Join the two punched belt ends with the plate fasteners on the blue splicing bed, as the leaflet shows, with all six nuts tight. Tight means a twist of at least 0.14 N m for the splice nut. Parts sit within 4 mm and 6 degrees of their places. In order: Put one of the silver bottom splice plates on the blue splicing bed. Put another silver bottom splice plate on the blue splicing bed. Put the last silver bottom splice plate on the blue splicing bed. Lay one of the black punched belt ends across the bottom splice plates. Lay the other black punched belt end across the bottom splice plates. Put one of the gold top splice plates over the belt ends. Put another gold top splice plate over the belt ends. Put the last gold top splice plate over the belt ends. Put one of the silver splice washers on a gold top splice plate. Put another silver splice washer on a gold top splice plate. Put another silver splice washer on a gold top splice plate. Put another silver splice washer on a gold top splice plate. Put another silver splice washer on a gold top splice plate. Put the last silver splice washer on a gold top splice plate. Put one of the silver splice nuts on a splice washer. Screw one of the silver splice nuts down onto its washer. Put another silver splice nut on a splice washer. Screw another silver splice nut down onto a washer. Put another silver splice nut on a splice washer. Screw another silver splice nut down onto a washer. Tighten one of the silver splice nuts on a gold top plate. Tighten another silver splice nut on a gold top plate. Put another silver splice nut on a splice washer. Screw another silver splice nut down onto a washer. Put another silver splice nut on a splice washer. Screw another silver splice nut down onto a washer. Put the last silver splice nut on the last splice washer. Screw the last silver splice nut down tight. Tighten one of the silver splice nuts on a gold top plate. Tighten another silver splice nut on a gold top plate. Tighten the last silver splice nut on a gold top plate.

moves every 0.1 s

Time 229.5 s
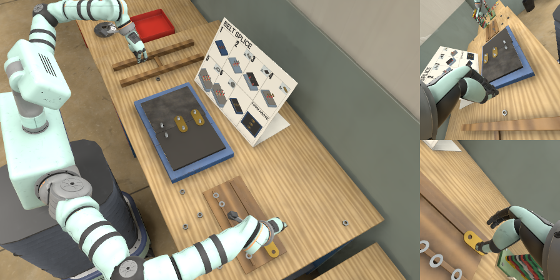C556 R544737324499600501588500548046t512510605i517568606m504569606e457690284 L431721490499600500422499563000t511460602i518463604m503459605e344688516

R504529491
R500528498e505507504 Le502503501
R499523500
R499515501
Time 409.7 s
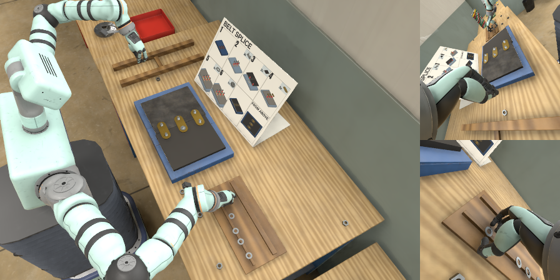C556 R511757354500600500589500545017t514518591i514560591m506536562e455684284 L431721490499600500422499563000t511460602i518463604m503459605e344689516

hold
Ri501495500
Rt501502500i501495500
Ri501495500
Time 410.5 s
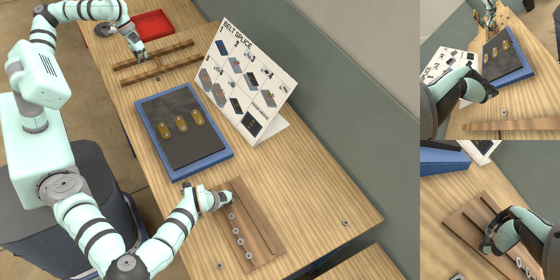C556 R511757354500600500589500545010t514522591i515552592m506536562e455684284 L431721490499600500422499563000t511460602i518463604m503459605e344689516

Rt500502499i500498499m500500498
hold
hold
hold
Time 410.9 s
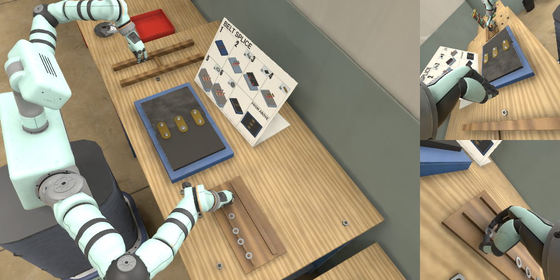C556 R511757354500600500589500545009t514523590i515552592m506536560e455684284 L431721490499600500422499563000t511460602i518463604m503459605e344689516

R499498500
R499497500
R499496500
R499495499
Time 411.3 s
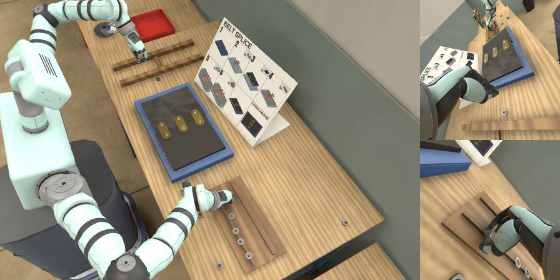C556 R511756354500600500589500545008t514524590i515552591m506536560e455684283 L431721490499600500422499563000t511460602i518463604m503459605e344689516

hold
hold
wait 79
R500493500
R500486500
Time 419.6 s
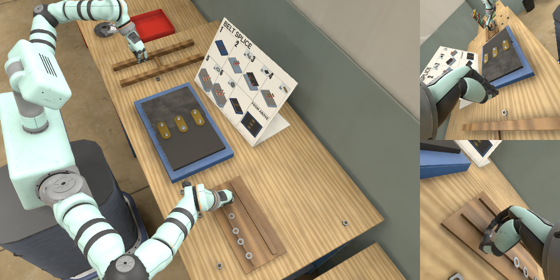C556 R511755354500600500589500545008t514524590i515552591m506536560e455683283 L431721490499600500422499563000t511460602i518463604m503459605e344689516

R499480500
R498477501500499500500
R497474504
R497472510500499500500
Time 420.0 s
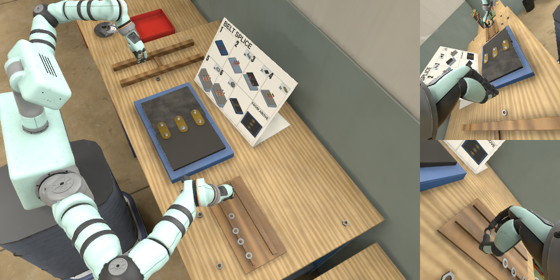C556 R511747354500600500589500545008t514524590i515551591m506536560e453682282 L431721490499600500422499563000t511460602i518463604m503459605e344689516

R493480520500499500500
R490488531500498500500
R490494536
R489498538500499500500e522496526
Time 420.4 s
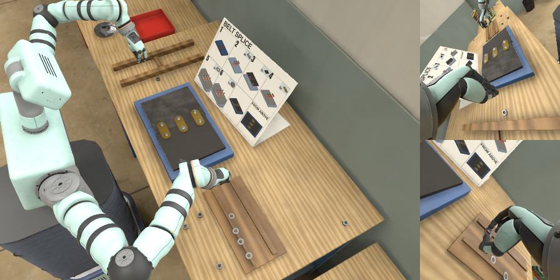C556 R507739367500600500588500547008t514524590i515551591m506536560e458680288 L431721490499600500422499563000t511460602i518463604m503459605e344689516

R488500537500498500500
R489500535
R489499535
R490498536501498500500
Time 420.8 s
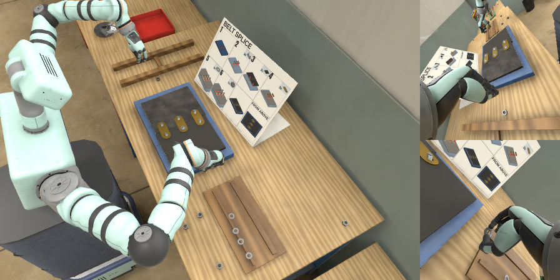C556 R503740381500600499587501549008t514524590i515551591m506536560e467679300 L431721490499600500422499563000t511460602i518463604m503459605e344689516

R490498536
R490498536500499499500
R490498536500498499500e513497536
R491499536e511497536
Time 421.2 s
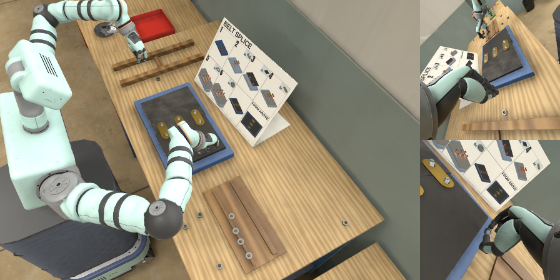C556 R499740398500600499586500551008t514524590i515551591m506536560e473678315 L431721490499600500422499563000t511460602i518463604m503459605e344689516

R490498536501499500500e509498536
R489498535501498500500
R490498535
R490498535
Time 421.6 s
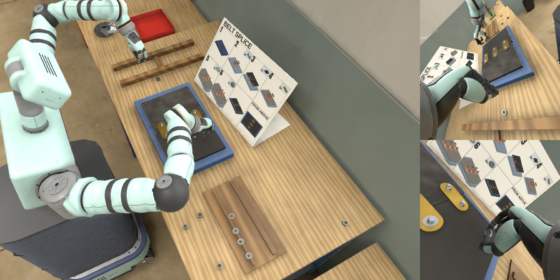C556 R495740416500600500585500553008t514524590i515551591m506536560e476677331 L431721491499600500422499563000t511460602i518463604m503459605e344689516

R489498535500498500500
R489498535
R490498535501499499500
R490499534501499499500
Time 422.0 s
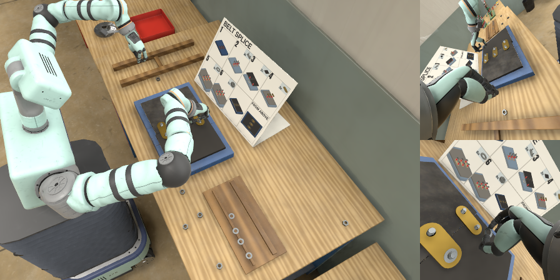C556 R490740432500600499584501555008t514524590i515551591m506536560e476678347 L431721491499600500422499563000t511460602i518463604m503459605e344689516

R490500530501498500500
R492501526
R494505520
R496508514501499499500
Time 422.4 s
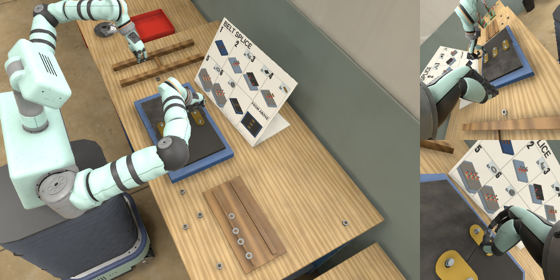C556 R487741445500600499583501556008t514524590i515551591m506536560e474680358 L431721491499600500422499563000t511460602i518463604m503459605e344689516

R497508507
R498507502
R499504500e500502504
hold
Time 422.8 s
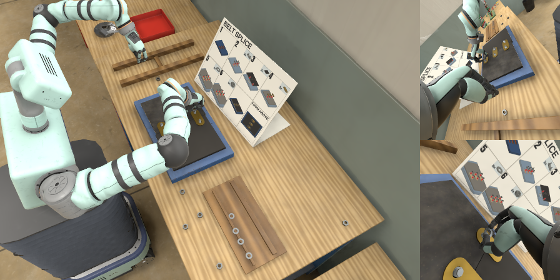C556 R486745447500600500582500557008t514524590i515551591m506536560e474682361 L431721491499600500422499563000t511460602i518463604m503459605e344689516

hold
hold
hold
hold
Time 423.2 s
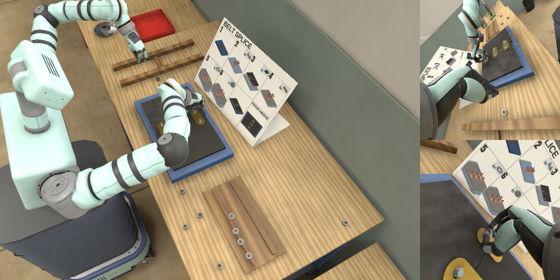C556 R486745447500600500582500557008t514524590i515551591m506536560e474682361 L431721491499600500422499563000t511460602i518463604m503459605e344690516

R500499498
R500499498
hold
R499498498
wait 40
R500499498
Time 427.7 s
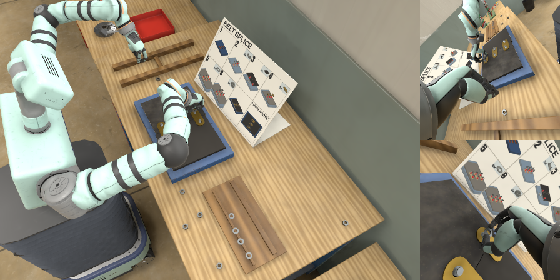C556 R486745447500600500582500557008t514524590i515551591m506536560e474682361 L431721491499600500422499563000t511460602i518463604m503459605e344690516

hold
R500500498
R500501499
R499502499
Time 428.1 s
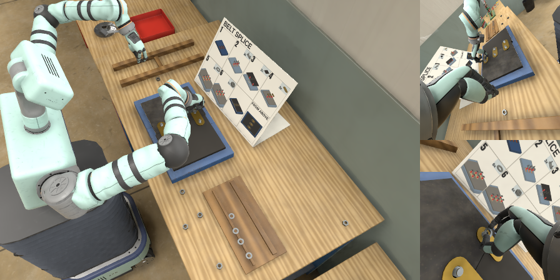C556 R486746447500600500582500557008t514524590i515551591m506536560e474682361 L431721491499600500422499563000t511460602i518463604m503459605e344690516

R499503499
R499503499
R500503499
R500503498
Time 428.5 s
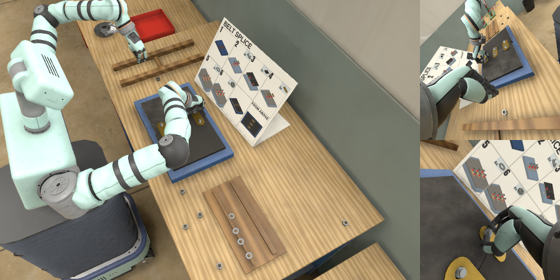C556 R486748447500600500582500557008t514524590i515551591m506536560e475683361 L431721491499600500422499563000t511460602i518463604m503459605e344690516

hold
hold
hold
hold
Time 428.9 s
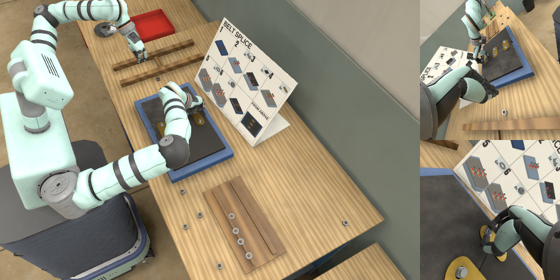C556 R486748447500600500582500557008t514524590i515551591m506536560e475684361 L431721491499600500422499563000t511460602i518463604m503459605e344690516

hold
hold
hold
hold
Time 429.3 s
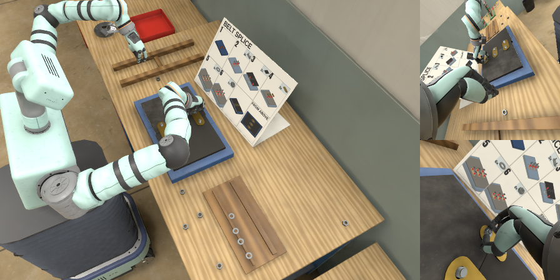C556 R486748447500600500582500557008t514524590i515551591m506536560e475684361 L431721491499600500422499563000t511460602i518463604m503459605e344690516

hold
hold
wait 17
Rt500499500i500501500
Rt500498500i500502500
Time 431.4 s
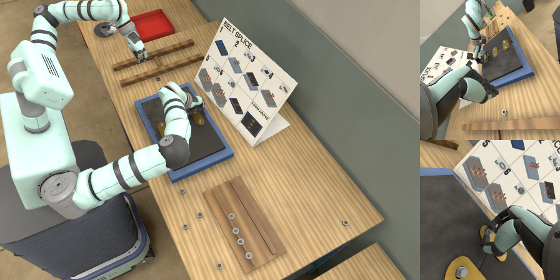C556 R486748447500600500582500557008t514523590i515551591m506536560e475684361 L431721491499600500422499563000t511460602i518463604m503459605e344690516

Rt500497500i500503500
Rt499495500i499507500m500500501
Rt499494501i499509500
Rt499497500i499507500m500500502
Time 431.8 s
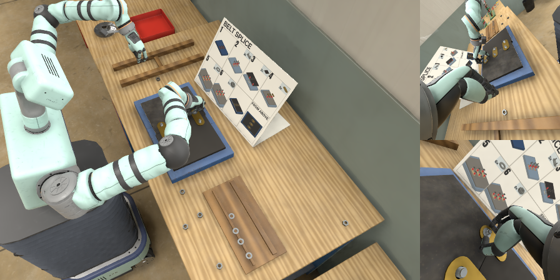C556 R486748447500600500582500557016t514518590i514558591m506536561e475684361 L431721491499600500422499563000t511460602i518463604m503459605e344690516

hold
hold
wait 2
R499497499
R499492499
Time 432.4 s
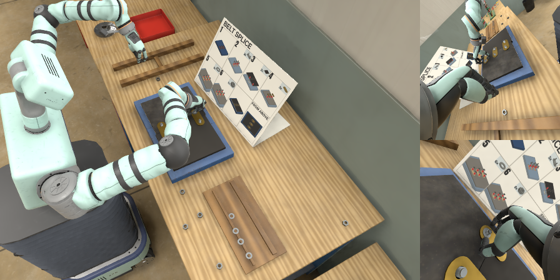C556 R486748447500600500582500557019t513517590i514562591m506536562e475683361 L431721491499600500422499563000t511460602i518463604m503459605e344690516

R499485497
R501479492
R503478486
R506484476
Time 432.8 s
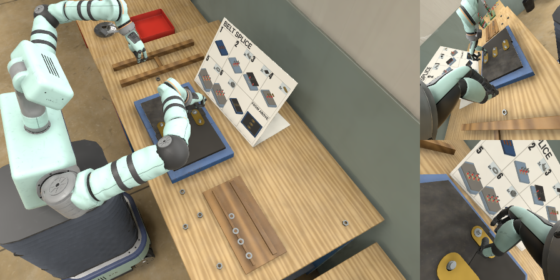C556 R487741444501600500582499557019t513517590i514562591m506536562e475679357 L431721491499600500422499563000t511460602i518463604m503459605e344690516

R510491465500501501500
R512496457499502501500
R513498454499502500500
R514499452
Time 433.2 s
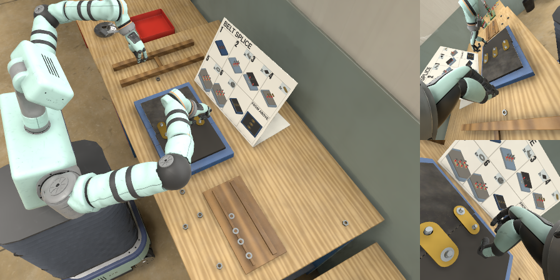C556 R491738430500600500583500555019t513517590i514562591m506536562e477678340 L431721491499600500422499563000t511460602i518463604m503459605e344690516

R514500452500502500500e498500457
R514500451e495500457
R514499451499502501500
R514500451499502501500
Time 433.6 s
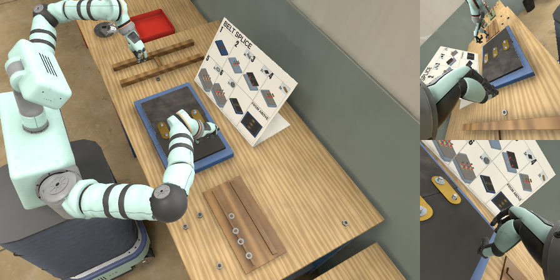C556 R498739409500600500585499553019t513517590i514562591m506536562e475678320 L431721491499600500422499563000t511460602i518463604m503459605e344689516

R513500452
R513499452499502500500
R513499453
R513499453500502500500
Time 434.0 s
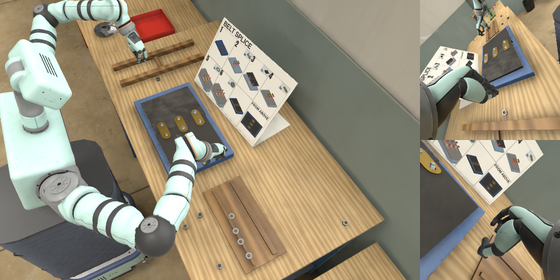C556 R505739385500600500586500551019t513517590i514562591m506536562e468679301 L431721490499600500422499563000t511460602i518463604m503459605e344689516

R513500453500502500500
R514499454
R514499453499502500500
R513499452
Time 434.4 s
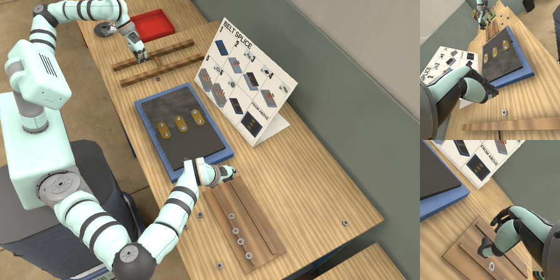C556 R511739364500600500587500549019t513517590i514562591m506536562e458681287 L431721490499600500422499563000t511460602i518463604m503459605e344689516

R513499451500502500500
R512499451500502500500
R512500453500502500500
R512503456
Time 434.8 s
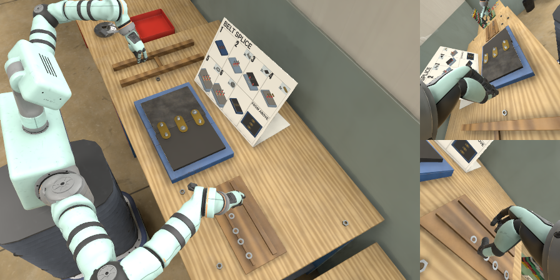C556 R517740343500600500589500547019t513517590i514562591m506536562e448681278 L431721490499600500422499563000t511460602i518463604m503459605e344689516

R510507460499501500500
R507515473499501500500
R503523486
R501523495
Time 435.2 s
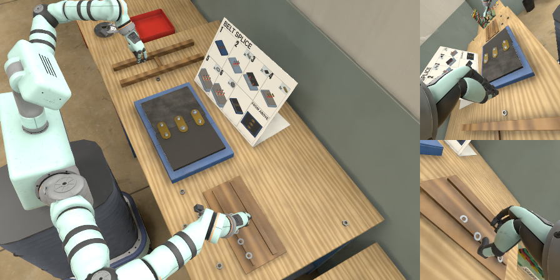C556 R521747330500600500589500546019t513517590i514562591m506536562e445682276 L431721490499600500422499563000t511460602i518463604m503459605e344689516

R499520500
R499514501
R499508500
R499503500
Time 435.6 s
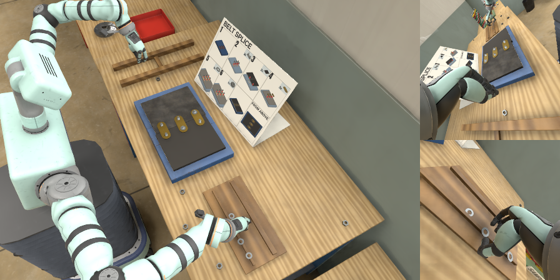C556 R521754330500600500589500546019t513517590i514562591m506536562e447683277 L431721490499600500422499563000t511460602i518463604m503459605e344689516

hold
hold
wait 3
R499498501
R499498502
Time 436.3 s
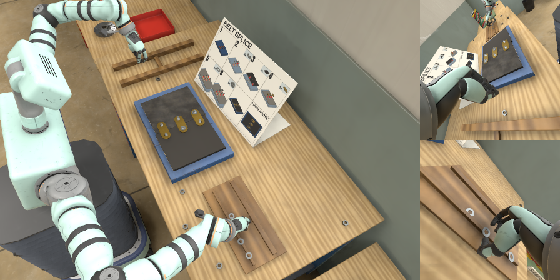C556 R521754331500600500589500546019t513517590i514562591m506536562e447683277 L431721490499600500422499563000t511460602i518463604m503459605e344689516

hold
hold
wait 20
R500501499
R500503498
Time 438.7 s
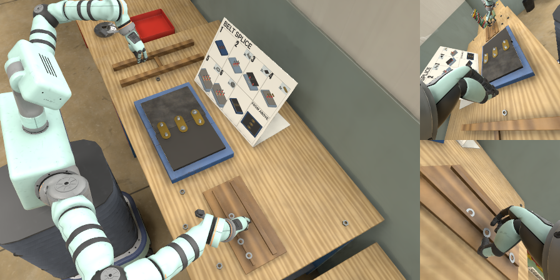C556 R522755331500600500589500546019t513517590i514562591m506536562e447683277 L431721490499600500422499563000t511460602i518463604m503459605e344689516

R500503499
R500503500
hold
hold
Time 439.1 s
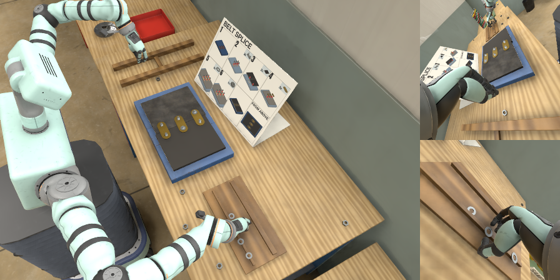C556 R522757331500600500589500546019t513517590i514562591m506536562e448684278 L431721490499600500422499563000t511460602i518463604m503459605e344689516

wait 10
Rt500502500i500498500
Rt501505500i501495500
hold
Ri501495500
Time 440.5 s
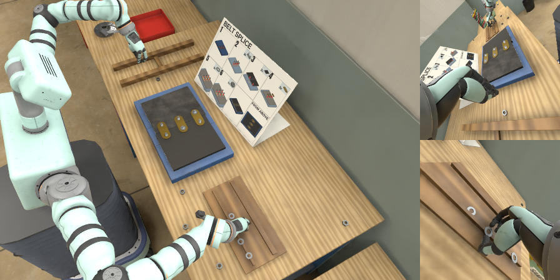C556 R522757331500600500589500546014t514521590i515558591m506536562e448684278 L431721490499600500422499563000t511460602i518463604m503459605e344689516

Ri500495500
Rt500501500i500495500
Rt500502500i500495500
Rt500503500i500495500
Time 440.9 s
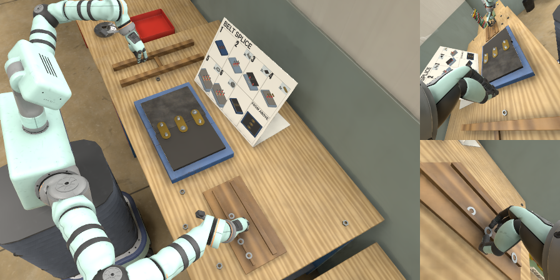C556 R522757331500600500589500546009t514523590i515553592m506536562e448684278 L431721490499600500422499563000t511460602i518463604m503459605e344689516

Rt500499500i500499500
Ri500500499m500500499
Rt500499500m500500498
Rt500502500i500499500
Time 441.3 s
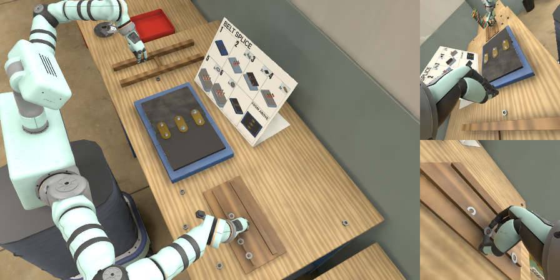C556 R522757331500600500589500546010t514522590i515552591m506536561e448684278 L431721490499600500422499563000t511460602i518463604m503459605e344689516

Ri500499500
hold
hold
hold
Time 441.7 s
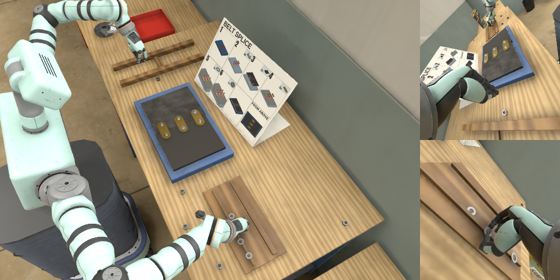C556 R522757331500600500589500546009t514523591i515552592m506536560e448684278 L431721490499600500422499563000t511460602i518463604m503459605e344689516

hold
R499497500
R499496500
R499496500
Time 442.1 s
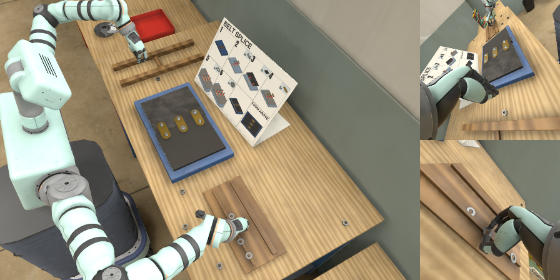C556 R522756331500600500589500546008t514523591i515552592m506536560e448684277 L431721490499600500422499563000t511460602i518463604m503459605e344689516

Ri500498500
hold
Rt500501499
Rt501502499
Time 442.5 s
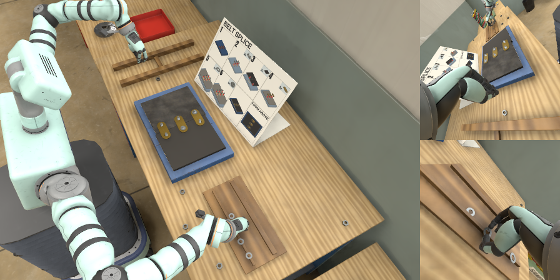C556 R522756331500600500589500546008t514524591i515551592m506536560e448684277 L431721490499600500422499563000t511460602i518463604m503459605e344689516

hold
hold
hold
hold
hold
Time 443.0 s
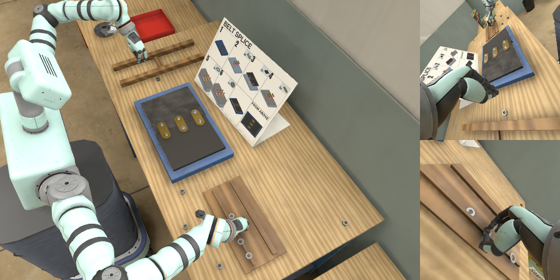C556 R522756331500600500589500546007t515524590i515551592m506536560e448684277 L431721490499600500422499563000t511460602i518463604m503459605e344689516

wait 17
Rt499501500
hold
hold
hold
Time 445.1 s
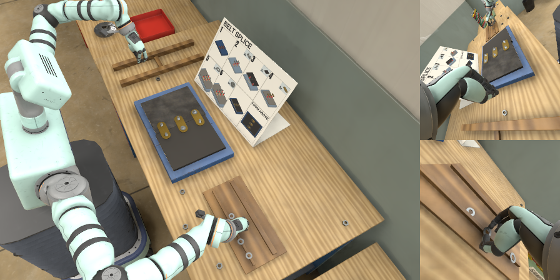C556 R522756331500600500589500546007t514524591i515551592m506536560e448684277 L431721490499600500422499563000t511460602i518463604m503459605e344689516

hold
hold
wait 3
R499493500
R499486499
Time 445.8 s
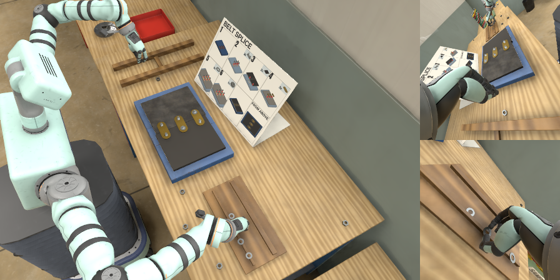C556 R522755331500600500589500546007t514524591i515551592m506536560e447683277 L431721490499600500422499563000t511460602i518463604m503459605e344689516

R499481499i501498499
R498477500
R498473502
R497471507500499500500
